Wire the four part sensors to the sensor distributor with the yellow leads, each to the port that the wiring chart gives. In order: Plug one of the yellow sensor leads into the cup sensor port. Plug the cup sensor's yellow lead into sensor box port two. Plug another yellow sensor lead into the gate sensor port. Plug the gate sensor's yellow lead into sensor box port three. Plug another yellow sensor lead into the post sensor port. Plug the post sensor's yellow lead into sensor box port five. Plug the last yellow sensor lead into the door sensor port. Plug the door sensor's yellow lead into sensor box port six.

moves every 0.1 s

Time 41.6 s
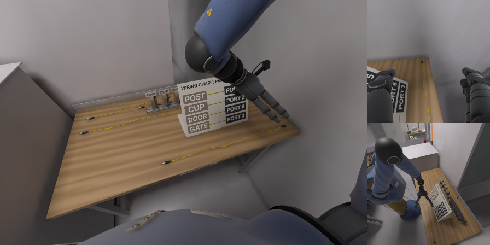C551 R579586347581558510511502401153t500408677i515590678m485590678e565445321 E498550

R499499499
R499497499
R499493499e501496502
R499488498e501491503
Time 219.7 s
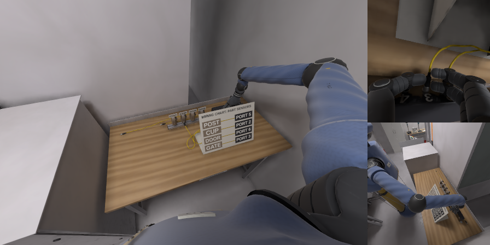C549 R591699447478597486412475460013t500481657i515516659m485516659e630565360 E485548

Rm500505501
Rt500499501i500502501
hold
hold
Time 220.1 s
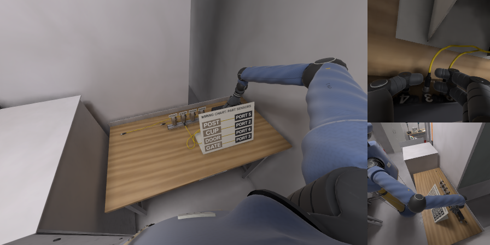C549 R590699447478597486412475460022t500477659i515521660m485521660e630565360 E485548

R499498498
hold
hold
R502486498499500498500t500499500i500501500m500501500e492493506
R504474497498499495500
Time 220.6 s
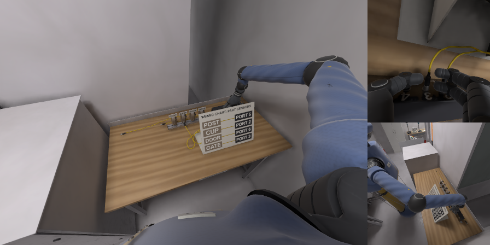C549 R591696446480597485411476460022t500477659i515522660m485522660e630563361 E485548

R504470495496497491500
R501473493495496488500
R491475493497495488500
R482475491501495491500
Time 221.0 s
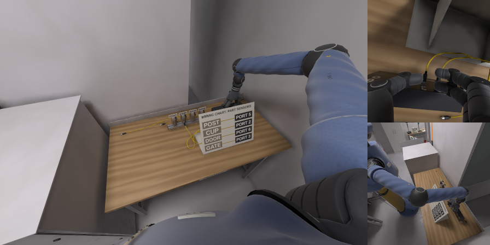C549 R590685444496598481411488455023t500477659i515522660m485522660e625555364 E485548

R471473489507494494500
R463470488511493497500e513482491
R457469488514493499500e515483489
R454470489516493500500e516487488
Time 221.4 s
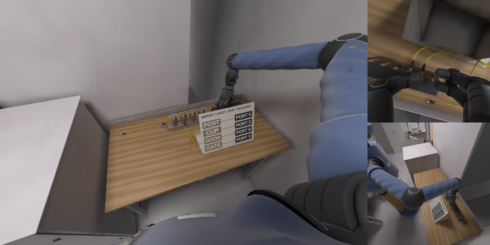C549 R574673440502600500416501446023t500477659i515522660m485522660e631546360 E485548

R452472490516493502500e514490489
R452473490516492502500
R452474490517492502500
R452475489516492502500
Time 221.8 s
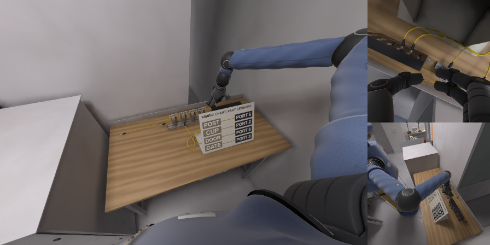C549 R554661437499597525422515439023t500477659i515522660m485522660e637541356 E485548

R451476489515492502500e499495500
R450479489514491501500e492493505
R448482490513491500500
R448483490512490500500
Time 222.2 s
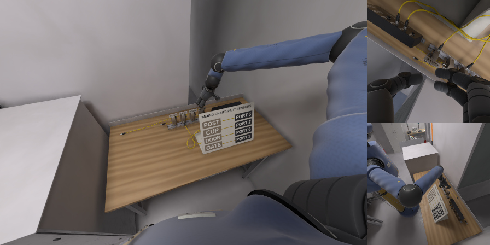C549 R531653434494590544431528433023t500477659i515522660m485522660e632538359 E485548

R448486489510490499500e479498514
R448489489509489498500e474496516
R446493490507488498500e469497518
R446496489506488498500e467499518
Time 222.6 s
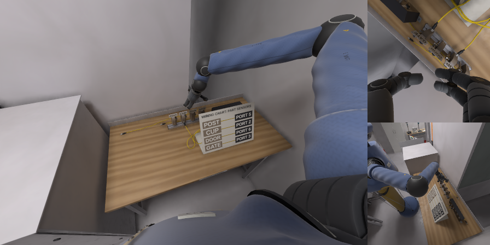C549 R509649430489584553444539427023t500477659i515522660m485522660e620536366 E485548

R447496489505488498500
R447497489504488497500
R447498489503488496500e460500517
R446498489502488496500e458499516
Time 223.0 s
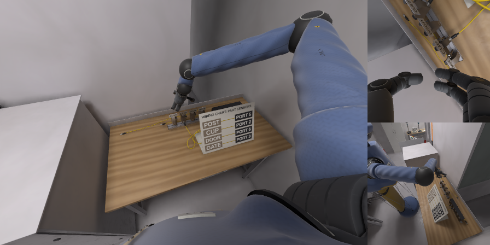C549 R485649426484582555460545420023t500477659i515522660m485522660e602535374 E485548

R446498489502488497500e458499514
R447498488502488497500e459499512
R448498487502488496500e458501511
R447498487501488496500e458499509
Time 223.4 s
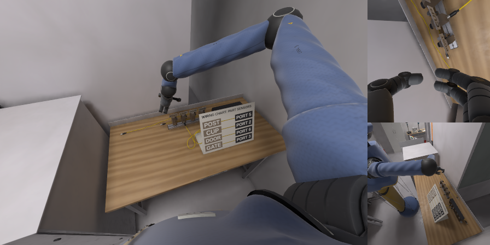C549 R462649421479582553478549416023t500477659i515522660m485522660e582533380 E485548

R447500488500488496500
R447501488499488495500
R447503488497489494500e450502505
R447505488496490493500e447501503
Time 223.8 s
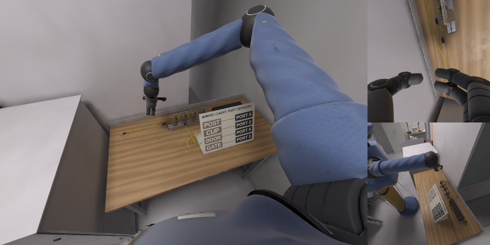C549 R439650416477585547497548412023t500477659i515522660m485522660e561532383 E485548

R447508489495490493500e446504501
R447510489493490492500e444507499
R448512490492490492500e443511497
R449514490491491492500e440513494
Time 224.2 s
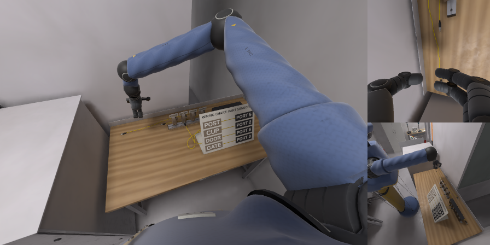C549 R417656412482592534516536408023t500477659i515522660m485522660e536534383 E485548

R449516491489491491500e436515490
R449516491489491491500e432518486
R451517491489492492500e432520482
R453516492490493492500
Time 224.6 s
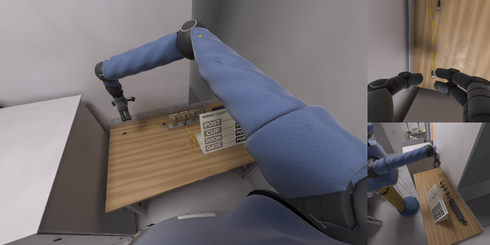C549 R396664408491599515532516407023t500477659i515522660m485522660e507541377 E485548

R457516493491494493500
R460516493491494494500
R465514494493495496500
R470513494496498498500
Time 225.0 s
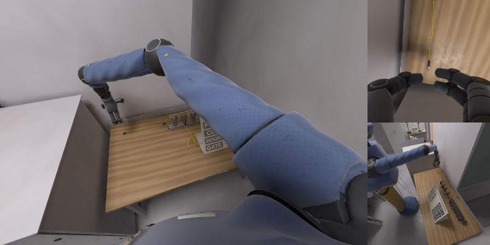C549 R380671405499600501540501408023t500477659i515522660m485522660e480550364 E485548

R480509496498499499500
R492504498
hold
hold
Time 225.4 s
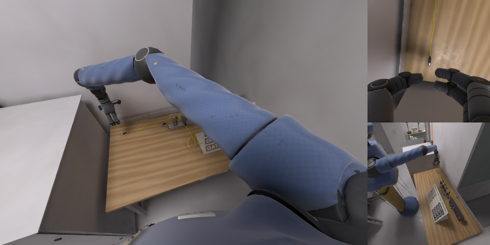C549 R376674405500600499540500409023t500477659i515522660m485522660e471555359 E485548

hold
hold
hold
R501499499
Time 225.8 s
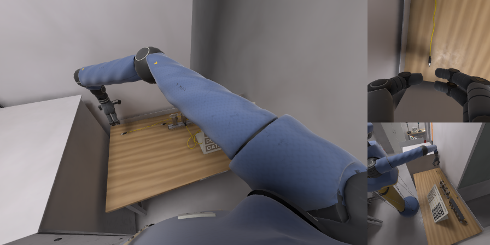C549 R376674405499600500540500409023t500477659i515522660m485522660e471555359 E485548

R502499499
hold
hold
hold
R501501499
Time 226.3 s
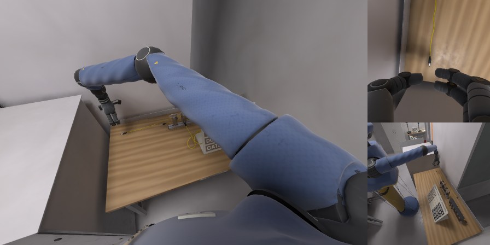C549 R376674405499600500540500409023t500477659i515522660m485522660e471555359 E485548

R501507499e494511496
R500515498e493518495
R500516498e494519496
R501516499e496521497
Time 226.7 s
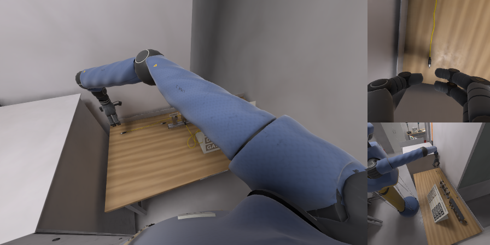C549 R376676405499600500540500408023t500477659i515522660m485522660e471556359 E485548

R501514499e496521497
R501510498e496516497
R501508498e495513497
R501506499e495513497
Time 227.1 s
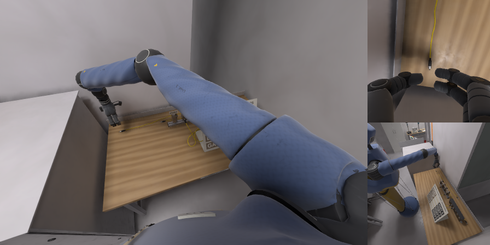C549 R376677405499600500540500409023t500477659i515522660m485522660e471557359 E485548

R500506499e495514497
R501512499e495518497
R501511498e495516497
R501507499e495513497
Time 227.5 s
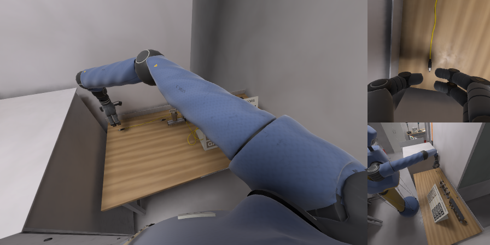C549 R376677405499600500540500409023t500477659i515522660m485522660e471557359 E485548

R501505499e495511497
R501505498e496511497
R500505498e496511497
R501506499
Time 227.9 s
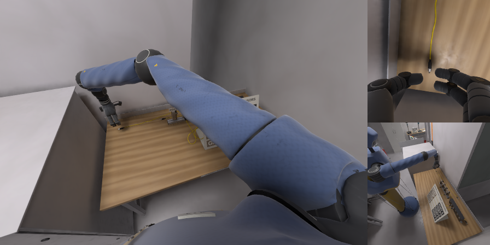C549 R376676405499600500540500408023t500477659i515522660m485522660e471556359 E485548

Re496511497
Re496507497
Re495506497
hold
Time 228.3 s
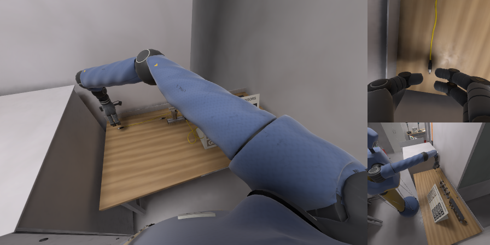C549 R376676405499600500540500409023t500477659i515522660m485522660e471556359 E485548

Re496505497
hold
hold
R502508499
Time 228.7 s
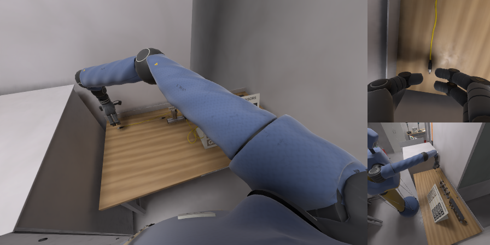C549 R376675405499600500540500409023t500477659i515522660m485522660e471556359 E485548

R504519498
R505525498500499499500
R504526499
R502523498
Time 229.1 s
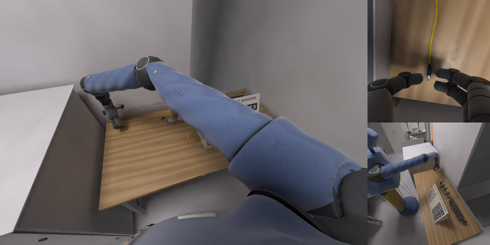C549 R377686405500600499541499409023t500477659i515522660m485522660e470563358 E485548

R502517498501500500500
R502513498
R502510499
R501507499
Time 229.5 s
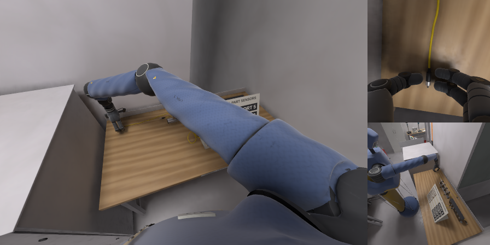C549 R378692405501600500541500409023t500477659i515522660m485522660e469568357 E485548

R500505499
R500504499
R501503499
R501501498
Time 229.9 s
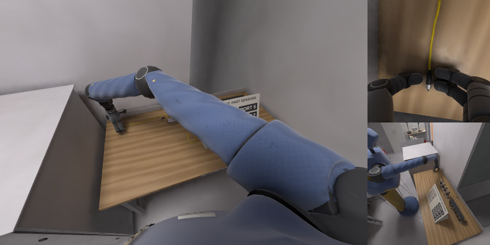C549 R378695405500600500541500409023t500477659i515522660m485522660e468570356 E485548

hold
hold
R501500499t500499500i500501500
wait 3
Rm500501501
Rt500504500i500496500m500497501
Rt500505500i500495500m500496500
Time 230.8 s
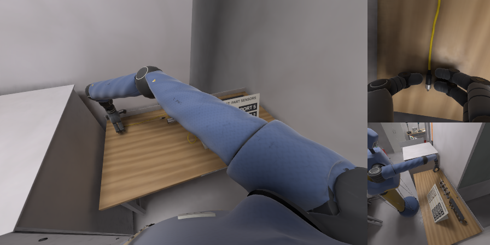C549 R378695405500600500541500409023t500477658i515522660m485522660e468570356 E485548

Rm500495500
Rt500503500i500495500m500495500
Rt500503500i500495500
Ri500495500m500496500
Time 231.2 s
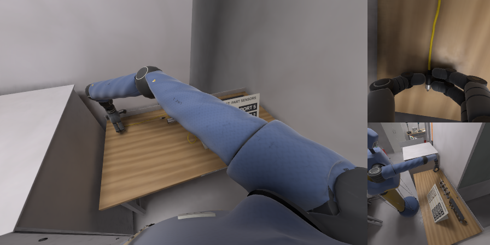C549 R378695405500600500541500409012t500482658i515515660m485516659e468570356 E485548

Rt500503500i500495500m500496500
R501500499t500504500i500495500m500501500
Rt500499500i500500501m500500501
Rt500503498i500498498m500497499
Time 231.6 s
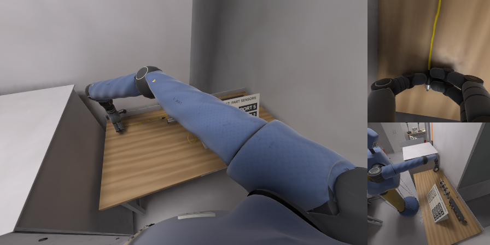C549 R378695405500600500541500409008t500484659i515512660m485515660e468570356 E485548

Rt500506497i500495497m500493498
Rt500509495i500493496m500492496
R501499499m500493497
Rt500508496
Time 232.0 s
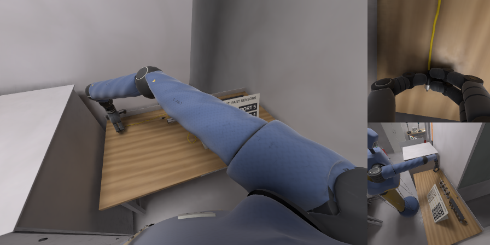C549 R378695405500600500541500409005t500485658i515511659m485514659e468570356 E485548

hold
Ri500493497
hold
hold
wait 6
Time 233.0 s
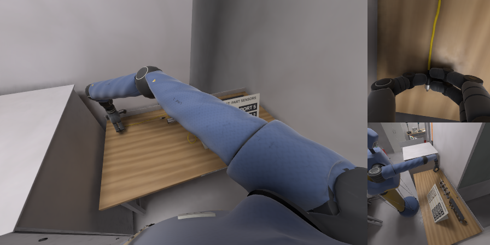C549 R378695405500600500541500409005t500485658i515511659m485514659e468570356 E485548

hold
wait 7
R501489499
R501478499
R501466499501500501500
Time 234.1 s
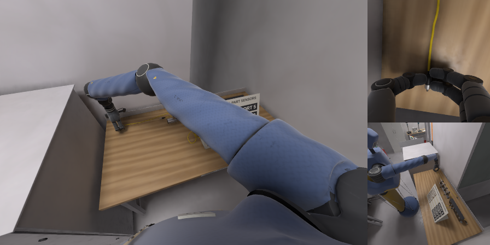C549 R378691405500600500541500409005t500485658i515511660m485514659e470566357 E485548

R502459498502500503500
R504453498505501506500
R506451498507501508500
R506447498509502511500
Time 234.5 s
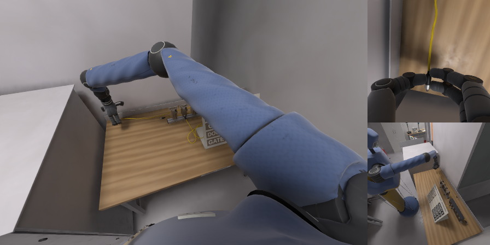C549 R379672405493599508540511409005t500485658i515511660m485514659e485551368 E485548

R506442498511502513500
R505439497511502515500e553464520
R504439496511502515500
R502440495511502514500
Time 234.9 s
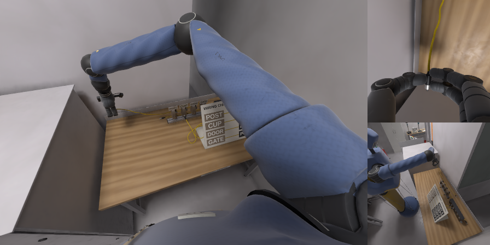C549 R380645405473593526532535412005t500485658i515511660m485514659e507534376 E485548

R498440494510502514500
R493441492508502513500
R488442489506502511500e516477499
R482444485503502509500e505477496
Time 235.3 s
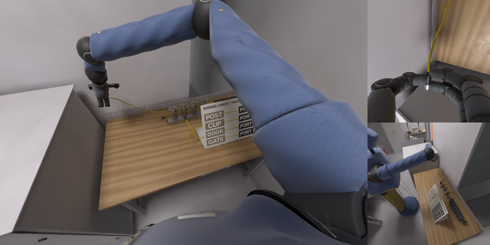C549 R378619402457582539521551416005t500485658i515511660m485514659e519522377 E485548

R476446482501502508500e497480494
R473450477498502506500e490481492
R474453471496503505500
R478456464495503504500
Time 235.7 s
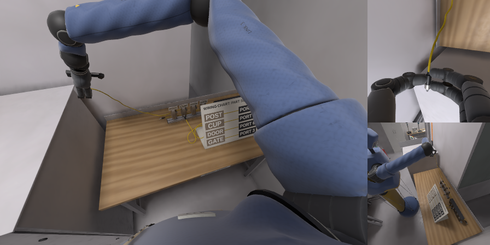C549 R367598393451578539512551415005t500485658i515511660m485514659e516513374 E485548

R483461457495503504500
R489465451494502504500
R494468447494502503500e492484491
R499473445494502502500e493482490
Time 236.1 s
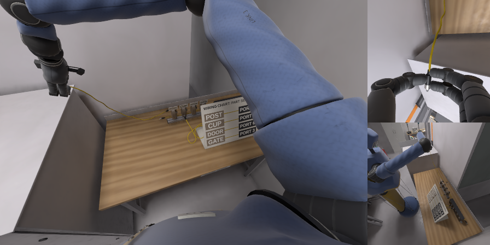C549 R363582372448578534506544410005t500485658i515511660m485514659e511505370 E485548

R501476443494503502500
R506479442493503502500
R510481442493503502500
R517486447493503502500
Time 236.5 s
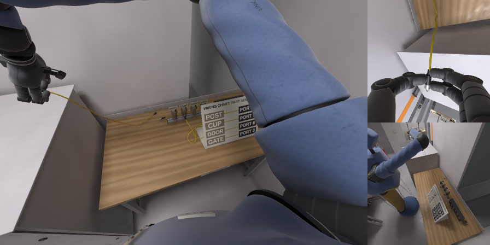C549 R365573348446579530500535406005t500485658i515511660m485514659e509498366 E485548

R525491453493504501500e508492499
R533500468494505500500e515494502
R540509484496505500500e526485501
R545518501497506499500e534486504
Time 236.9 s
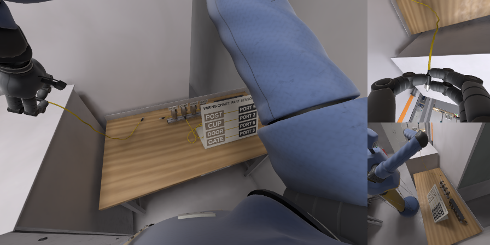C549 R379572334446580528493528404005t500485658i515511660m485514659e516493366 E485548

R548524514498507498500e537500511
R548529521498508498500e538514516
R546531524497509499500e538519517
R544532525496512500500e536521516
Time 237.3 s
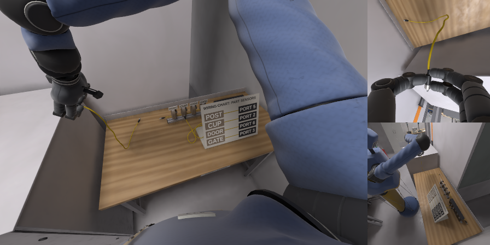C549 R400584342450581531481525405005t500485658i515511660m485514659e532496371 E485548

R543533524495514501500e535523515
R540533522494517503500e533525514
R538533522494519504500e531526513
R535533522493520504500e529527511
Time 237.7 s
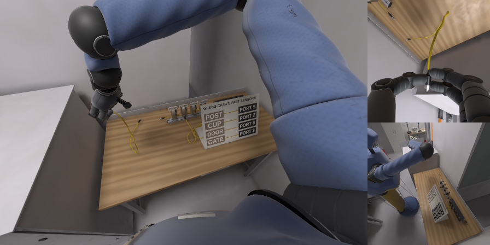C549 R418599353455582536457515411005t500485658i515511660m485514659e546506377 E485548

R534533521493520505500e530527510
R534532521493520505500
R535532522493520505500
R536535523494520505500
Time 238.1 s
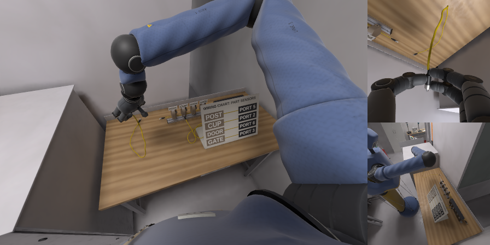C549 R433614364459583539431501427005t500485658i515511660m485514659e559518381 E485548

R537536524495520505500e535531505
R539538524496518504500e537530503
R540538525497515503500e541533501
R541538526497512500500e542533499
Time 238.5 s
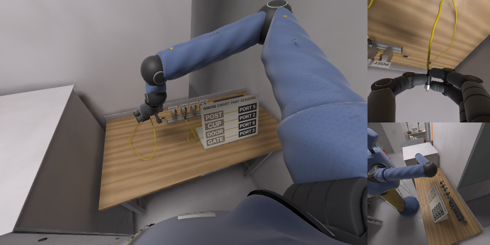C549 R451631375465583544415491448005t500485658i515511660m485514659e574531382 E485548

R541539527495510497500e542529496
R539536526491507494500
R536533525487505491500
R530529523484503489500
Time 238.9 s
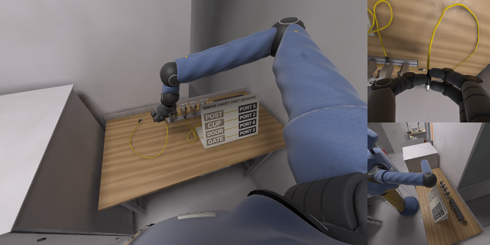C549 R468647387477590536409492460005t500485658i515511660m485514659e589540380 E485548

R525525520482501488500
R522523518482501489500e498504501
R521523517482501489500
R518526516484500490500e481501505
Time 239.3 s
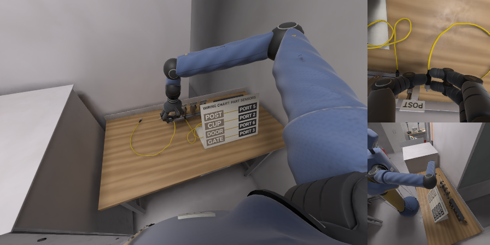C549 R479659395492599509407496462005t500485658i515511660m485514659e588543380 E485548

R515529515487500491500e475499506
R508531513492500494500e478507506
R502534511496500497500e483518504
R498530510
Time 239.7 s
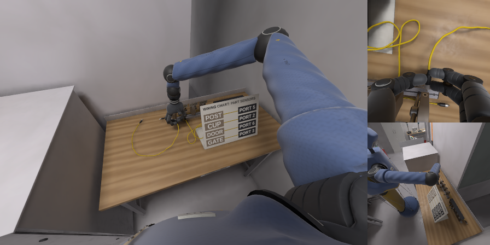C549 R484674401501600495407499462005t500485658i515511660m485514659e580547382 E485548

R497524509
R496511507
hold
hold
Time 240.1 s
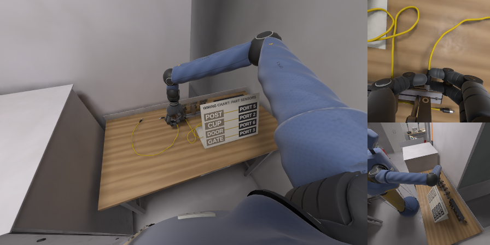C549 R483680404501600495407499462005t500485658i515511660m485514659e577550383 E485548

hold
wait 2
R499499499
R498499499
hold
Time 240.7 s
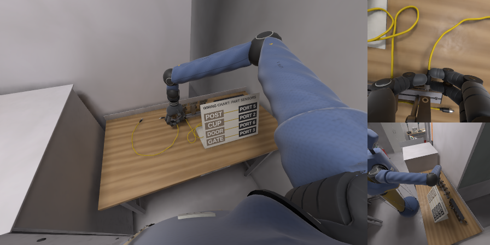C549 R482680405501600495407499463005t500485658i515511660m485514659e577550383 E485548

hold
R499498501500501500500
R498498503500502500500t500512493i500490494m500489495
R497498503500502500500t500513492i500489494
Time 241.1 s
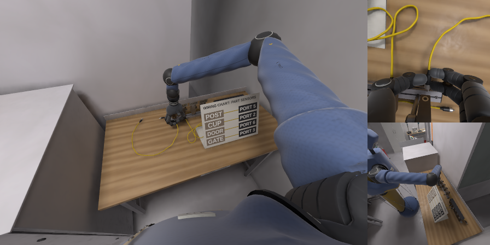C549 R482680405501600495407499464005t500485658i515511660m485513659e576550383 E485548

R497498503500502500500m500488494
R498498503501502500500
R498498503501502499500t500513492i500489494
R498498503
